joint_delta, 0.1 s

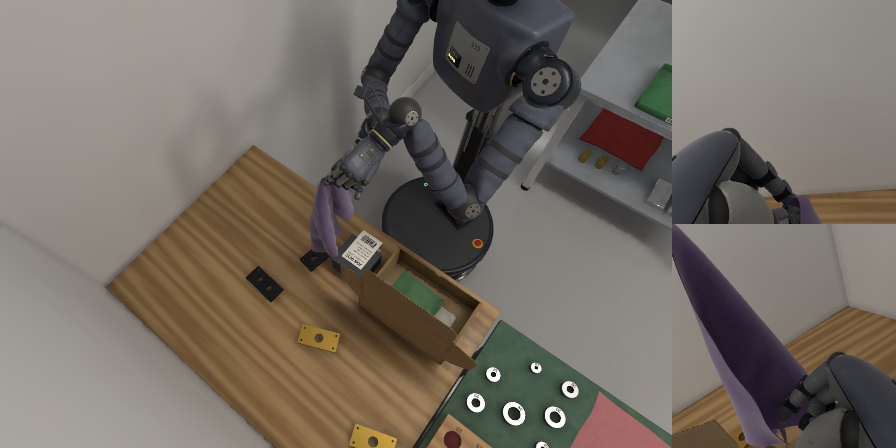R joints 23 9 -49 112 -11 -64 106, 536 78 325, 39 75 -53, 89 -46 0, 12, tips 15 27 124, 15 65 126, 7 44 74, -10 40 66, -22 39 60. L joints 45 11 -30 120 -6 -100 70, 602 105 502, 57 -29 -77, -75 -56 -34, 0, tips 15 -40 125, 17 -53 126, 7 -45 63, -10 -43 56, -22 -42 51. Torso joints 901. Base. Camera 854 600 1386, -20 -40 -89, -84 54 -5

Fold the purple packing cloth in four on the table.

R500500500500500500500494t500504500i501493499m500500500r500500500l501500500 L500500500500500500500501t502482493i502519492m500500500r500500500l500500500 B500500500
